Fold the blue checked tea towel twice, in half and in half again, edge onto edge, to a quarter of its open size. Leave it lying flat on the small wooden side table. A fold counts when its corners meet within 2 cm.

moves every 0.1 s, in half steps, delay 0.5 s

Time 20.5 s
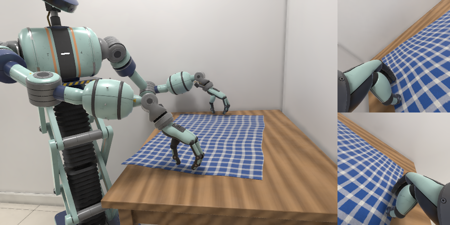C513 R510580420500600501594500466040t515519624i521574625m504575625r488575622e405513429 L566580563500600500407500537040t515481624i521426625m504426625r488425622e466547595

R493508503t501519496i500489498m500495499 L498512501
Rm500495499r500496500
Rt500506499m500497500r500496500
Rt499497502i500499501m500498501r500496500 L496510502t501499501m500499501
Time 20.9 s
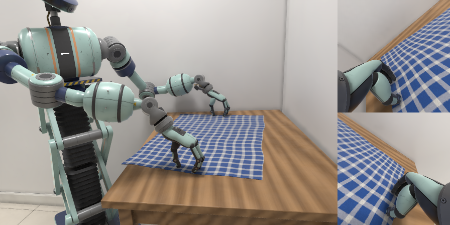C513 R510582420501600500594499466040t515519624i521574625m504574625r488575622e406514431 L566582563501600500407501537040t514481624i521426625m504426625r488425622e465548594

Rt499494502i500501501r500496500
Rt499494502r500497500 Lt502499501m500499501
Ri500501501r500497500 Lt502499500
Rt500495501i500502501m500500501 Lm500499500
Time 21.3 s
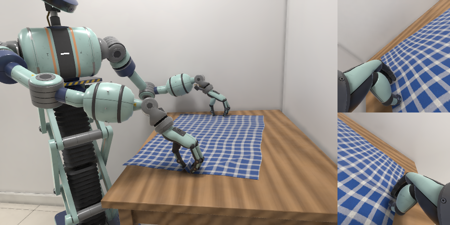C513 R511583420501600500594499466017t516535621i521565623m504570623r488569622e406515431 L566582563501600500407501537040t514481624i521427625m504427625r488425622e465548594

hold
Rt500495501
L498510501t502499500m500499501
hold
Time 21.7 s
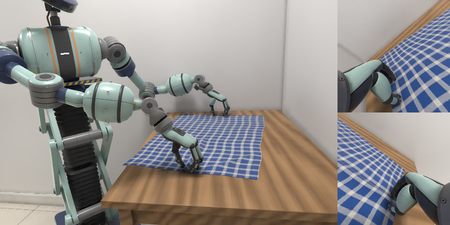C513 R511583420501600500594499466019t515532622i521564624m504568624r488564622e406515431 L566582563501600500407501537039t514481625i521426625m504426625r488425622e465548594

R492502506t500496501
R492496506 Lt502499500m500498501
R493494503i500502501
R495494503
hold
Rt500497501i500504500m500503501r500509500
Rt500494501i500507500m500506501r500510500 Lt502498500
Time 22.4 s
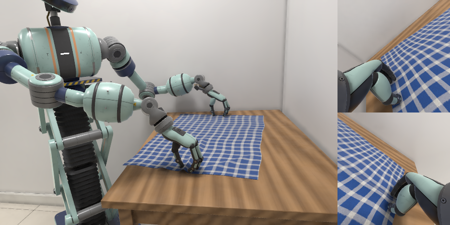C513 R510582420501600500594499466023t515528623i521565625m504568624r488563622e406515431 L566582563501600500407501537039t515481625i521426625m504426625r488425622e465548594

R494496505m500506500r500510500 Lm500497501
R490490507
R484486509
R488496508
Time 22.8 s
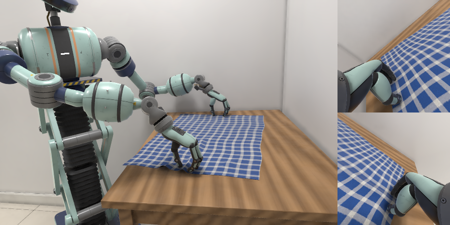C513 R510582420500600500594500466027t515526624i521567625m504568625r488563622e406514431 L566582563501600500407501537039t515481624i521426625m504427625r488425622e465548594

R494512507
R496520506
R495520504
R494522505 Li501499500
